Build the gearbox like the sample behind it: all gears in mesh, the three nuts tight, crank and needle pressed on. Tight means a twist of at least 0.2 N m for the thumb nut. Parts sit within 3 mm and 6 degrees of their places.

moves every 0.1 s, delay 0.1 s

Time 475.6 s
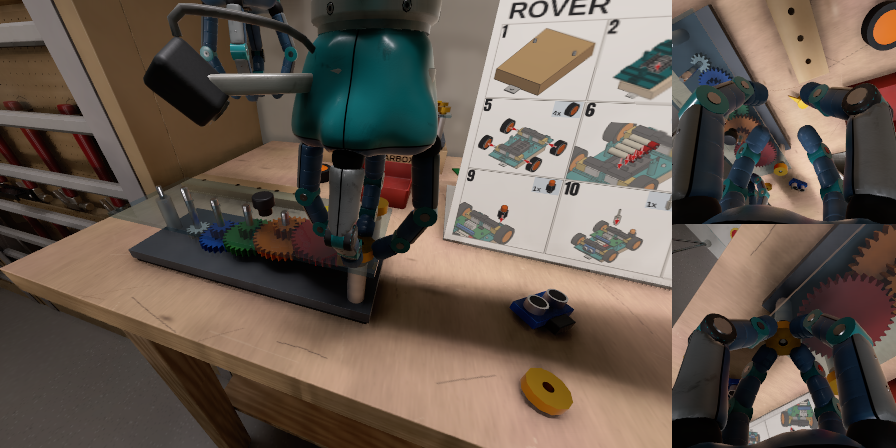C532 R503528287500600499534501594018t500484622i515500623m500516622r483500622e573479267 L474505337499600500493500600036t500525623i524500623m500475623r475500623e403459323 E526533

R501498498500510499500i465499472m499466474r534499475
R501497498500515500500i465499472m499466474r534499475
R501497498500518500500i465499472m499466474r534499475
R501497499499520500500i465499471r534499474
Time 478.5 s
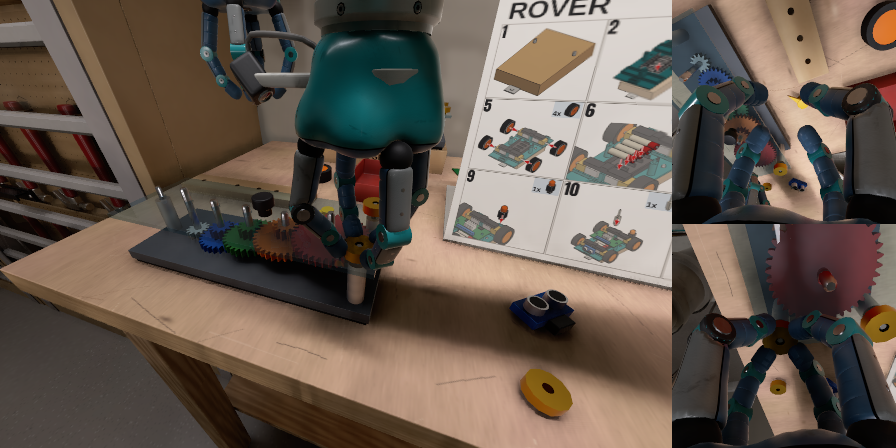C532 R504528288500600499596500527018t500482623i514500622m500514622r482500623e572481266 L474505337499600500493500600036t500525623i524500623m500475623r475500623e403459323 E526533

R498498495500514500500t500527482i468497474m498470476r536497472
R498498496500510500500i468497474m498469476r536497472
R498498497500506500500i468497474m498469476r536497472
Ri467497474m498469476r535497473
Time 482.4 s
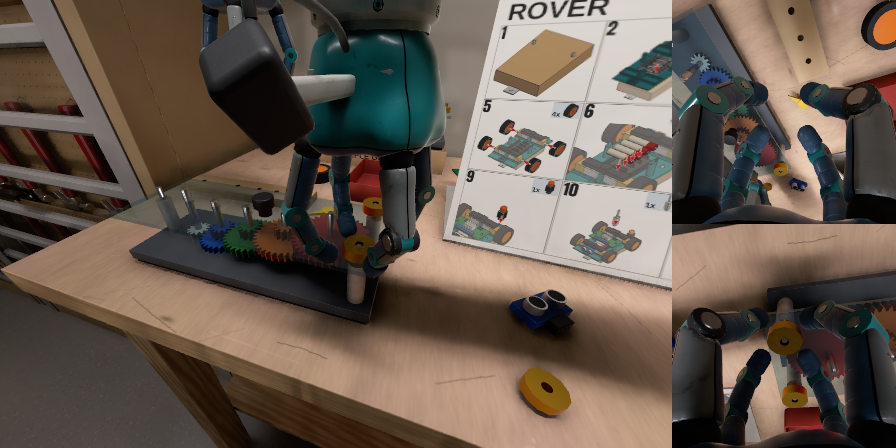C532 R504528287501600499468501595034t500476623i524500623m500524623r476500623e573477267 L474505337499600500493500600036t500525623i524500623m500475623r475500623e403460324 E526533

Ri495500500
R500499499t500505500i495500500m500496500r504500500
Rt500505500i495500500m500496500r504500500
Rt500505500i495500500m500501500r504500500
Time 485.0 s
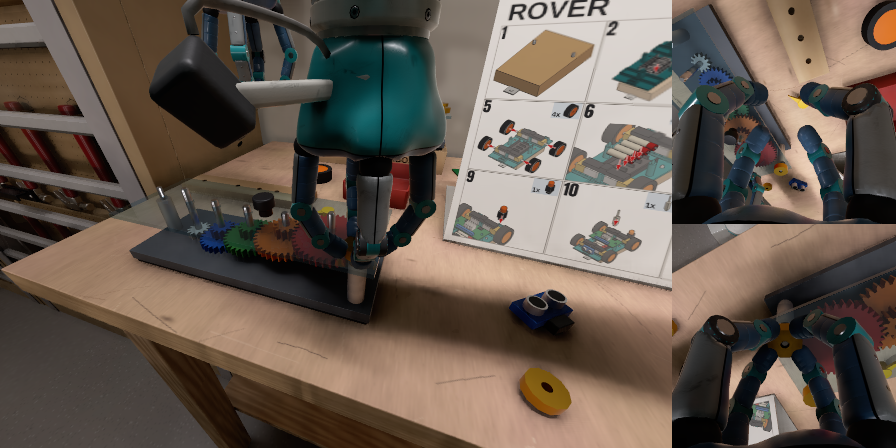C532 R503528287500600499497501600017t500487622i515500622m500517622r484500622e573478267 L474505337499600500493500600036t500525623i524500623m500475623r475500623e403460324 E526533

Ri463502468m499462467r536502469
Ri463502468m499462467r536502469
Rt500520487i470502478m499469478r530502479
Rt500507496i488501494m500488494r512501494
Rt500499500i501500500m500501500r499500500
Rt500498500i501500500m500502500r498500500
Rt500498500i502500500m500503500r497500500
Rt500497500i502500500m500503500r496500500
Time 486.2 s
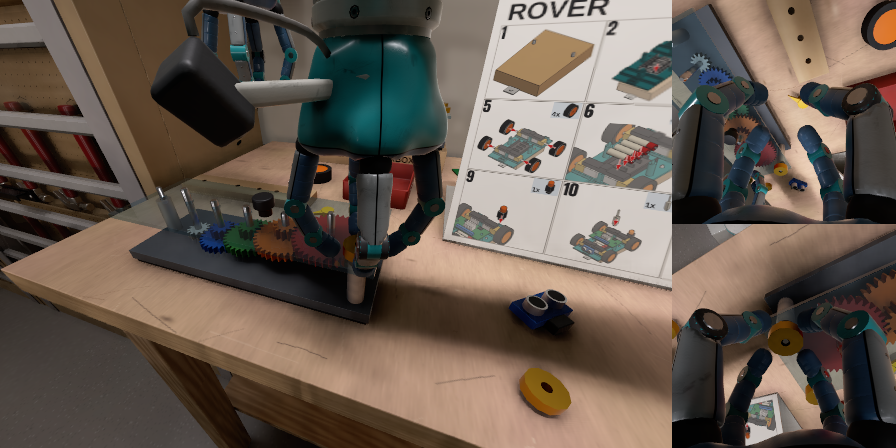C532 R504528287501600499499501600034t500477622i523500622m500524622r477500622e573478267 L474505337499600500493500600036t500525623i524500623m500475623r475500623e403460324 E526533

hold
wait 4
R499497500
R499495500
R501492499
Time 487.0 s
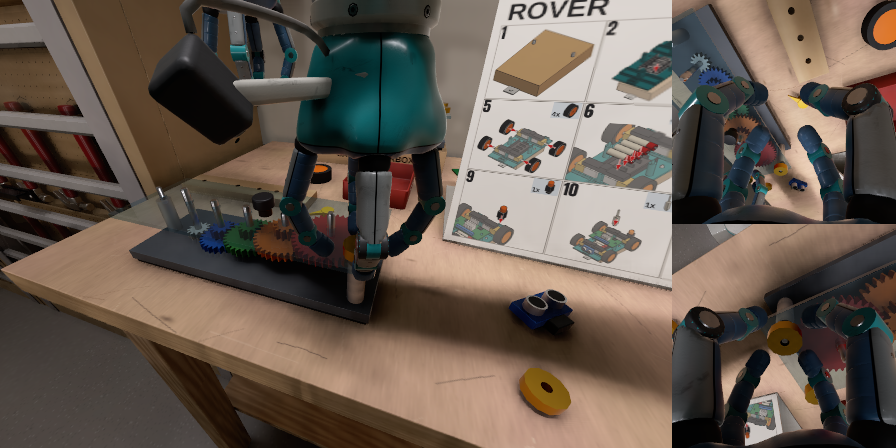C532 R504528287500600499499501600037t500475623i526500623m500525623r475500623e573478267 L474505337499600500493500600036t500525623i524500623m500475623r475500623e403460324 E526533

R503489499
R508487499500499500500
R513486498
R521486496500498500500
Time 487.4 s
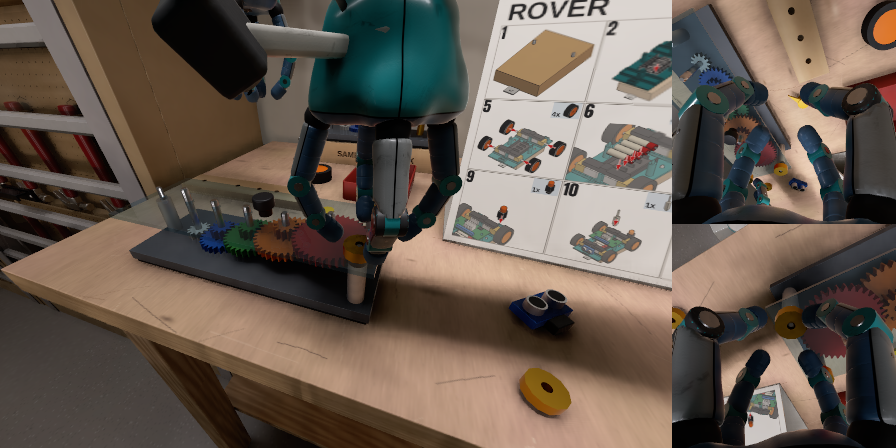C532 R506523287500600499498501600037t500475623i526500623m500525623r475500623e574476267 L474505337499600500493500600036t500525623i524500623m500475623r475500623e403460324 E526533

R529487495500497500500
R535487494500497500500
R538488494500497500500
R539489493500496500500
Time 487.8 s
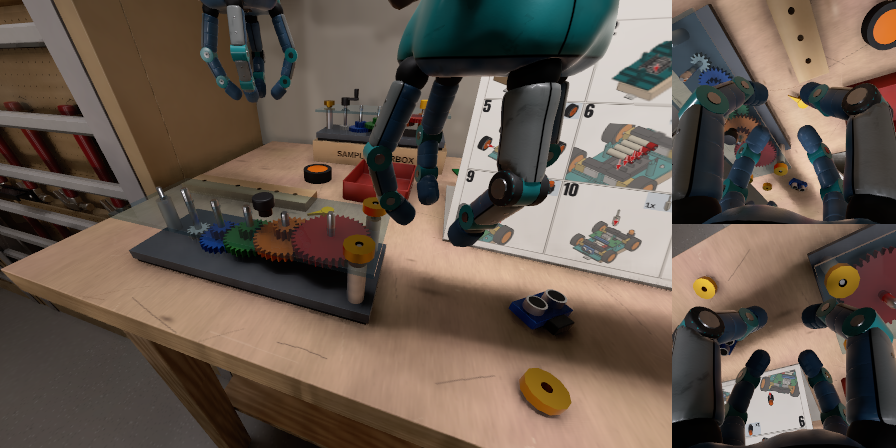C532 R519518285500600500494500600037t500475623i526500623m500525623r475500623e586474264 L474505337499600500493500600036t500525623i524500623m500475623r475500623e403460324 E526533

R539491492500496500500
R539494490500497500500
R538496488500497500500
R540497487500497500500
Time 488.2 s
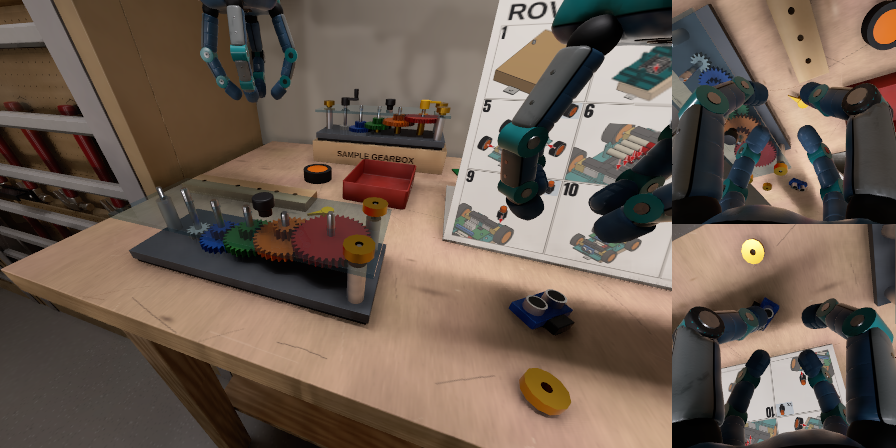C532 R537516282500600500489500599037t500475623i526500623m500525623r475500623e601473256 L474505337500600500493500600036t500525623i524500623m500475623r475500623e403460324 E526533

R543497486500497499500
R544497486499497499500e534495467
R543497485499497500500
R543496486500497500500
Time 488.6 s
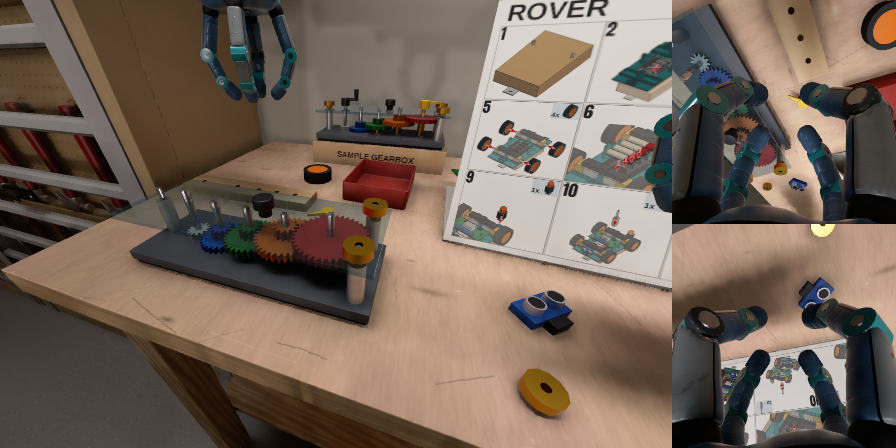C533 R557517276500600500484500599037t500475623i526500623m500525623r475500623e618474243 L476506337500600500492500600036t500525623i524500623m500475623r475500623e405461323 E526533

R544497487500497500500
R543498488500497500500
R542498488500497499500
R542498487500497499500
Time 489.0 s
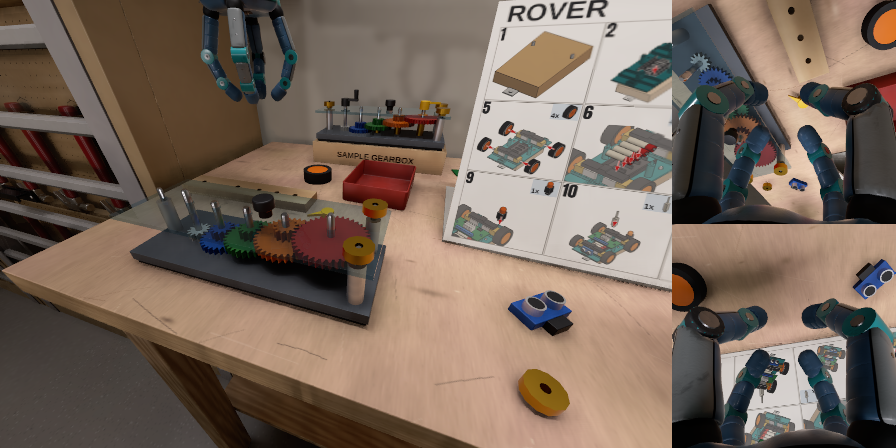C533 R577517270500600500480500598037t500475623i526500623m500525623r475500623e630473226 L476507337499600500492500600036t500525623i524500623m500475623r475500623e405461323 E526533

R542498486500497500500
R541497486500497500500
R540497487500497500500
R540496486500497500500
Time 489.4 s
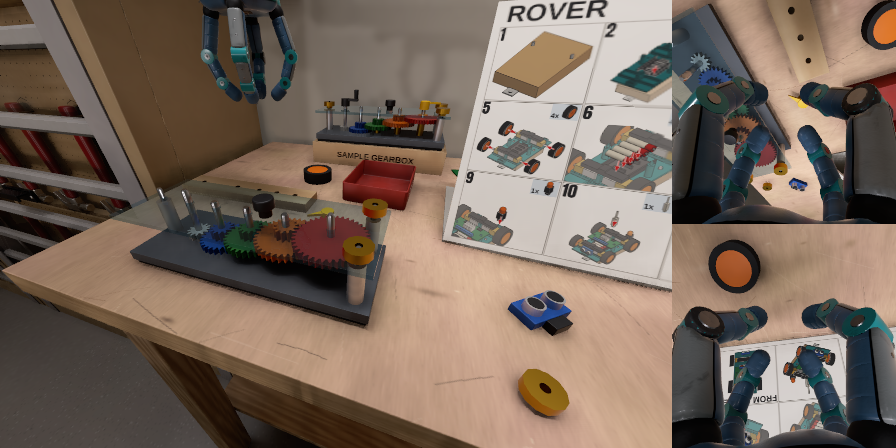C533 R595516265500600500475500597037t500475623i526500623m500525623r475500623e636470208 L476506337499600500492500600036t500525623i524500623m500475623r475500623e405461323 E526533

R542496484500497499500
R543495484500497499500
R543495484500496500500
R543497484500496500500
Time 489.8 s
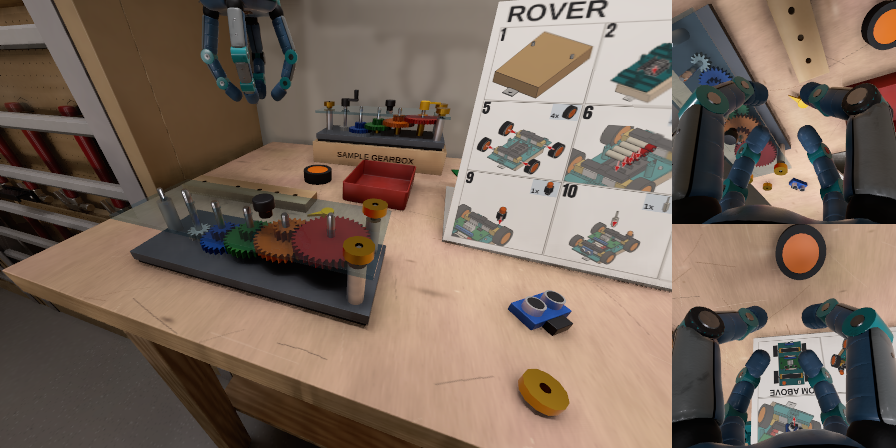C533 R613515258500600500470500596037t500475623i526500623m500525623r475500623e638466192 L476506337499600500492500600036t500525623i524500623m500475623r475500623e405461323 E526533

R542499484500497500500
R541500484500497500500
R541500483500496499500
R541500482500496499500
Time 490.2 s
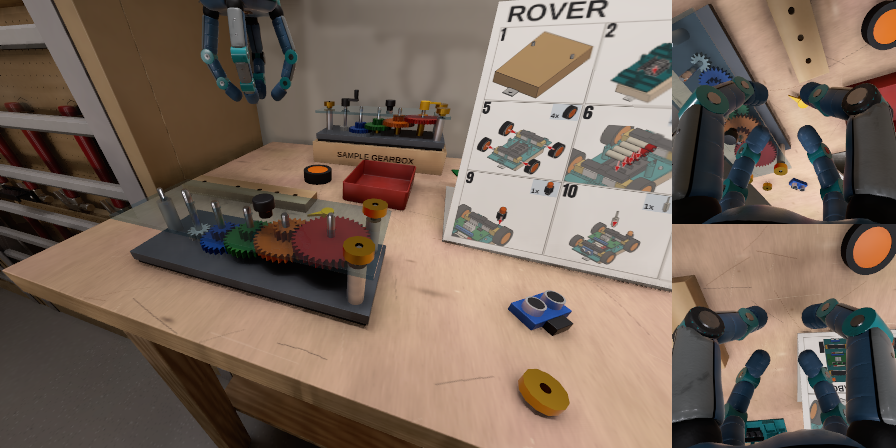C532 R630514251499600500466500594037t500475623i526500623m500525623r475500623e635461180 L474505337499600500493500600036t500525623i524500623m500475623r475500623e403460324 E526533

R541499482500496500500
R542498483500496500500
R542497483500497499500
R537497486500497499500
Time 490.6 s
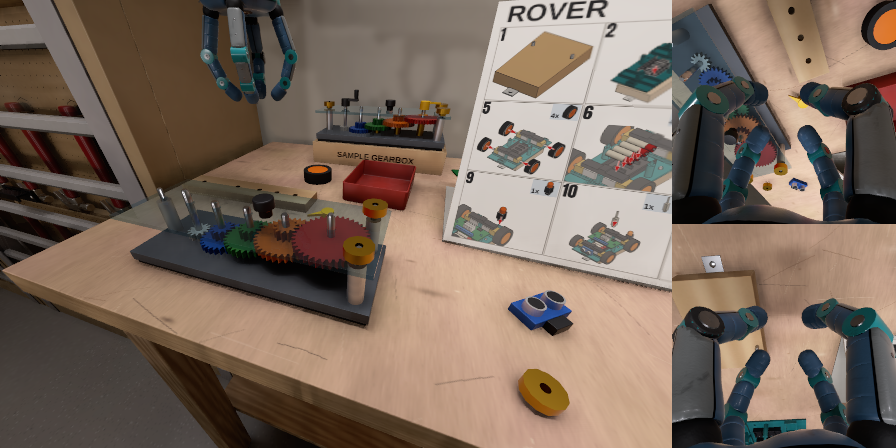C532 R648514244500600500460500592037t500475623i526500623m500525623r475500623e633458173 L474505337499600500493500600036t500525623i524500623m500475623r475500623e403460324 E526533

R531498489500497500500
R521499493
R512499496
R505498498
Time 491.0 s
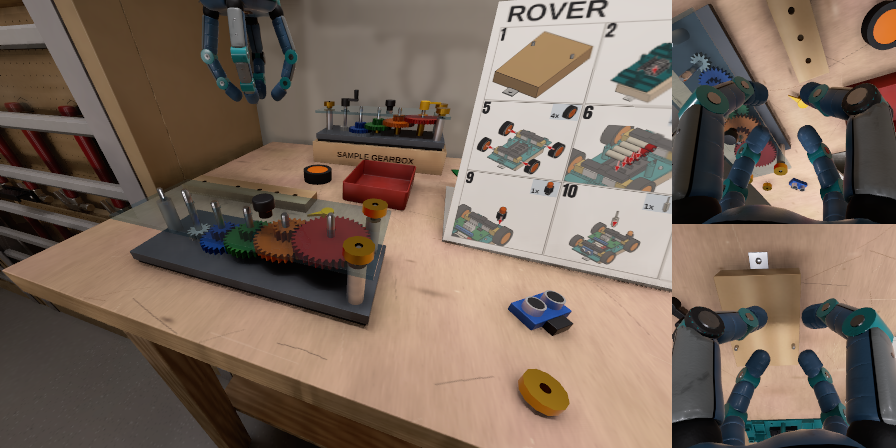C533 R662515240499600500457500590037t500475623i526500623m500525623r475500623e636459173 L476507337499600500492500600036t500525623i524500623m500475623r475500623e405461323 E526533

hold
hold
L502499497t500503500i503500500m500497500r497500500
L504499494
L510500487
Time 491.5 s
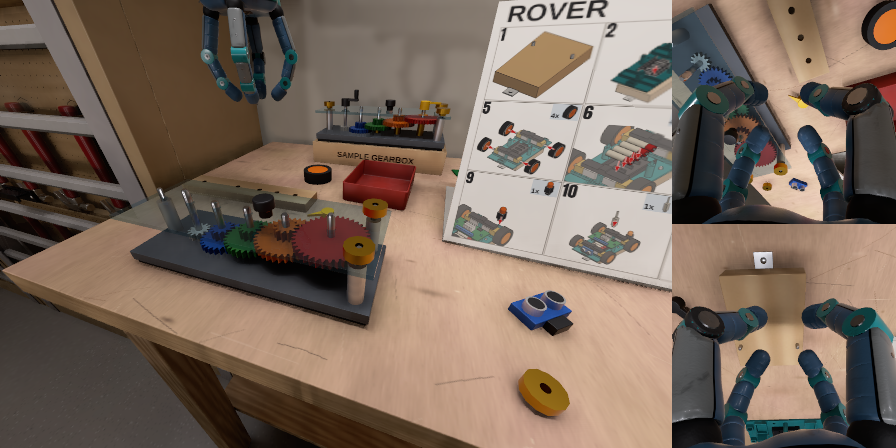C532 R661514239500600500457500590037t500475623i526500623m500525623r475500623e633458172 L474505337499600500493500600037t500525623i525500623m500475623r475500623e403460324 E526533

L515501480500499500500
L520503474i501500500
L522504470500498500500
L522505467
